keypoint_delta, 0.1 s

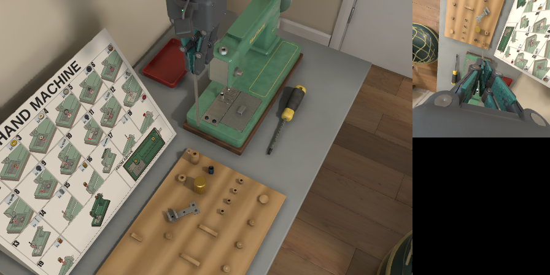R -16 534 541, 2 100 -1, -86 2 51, 5. Base. Camera 840, -1 82 57, 100 1 0

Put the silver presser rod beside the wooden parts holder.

R495546485494499501502499496 B500500500
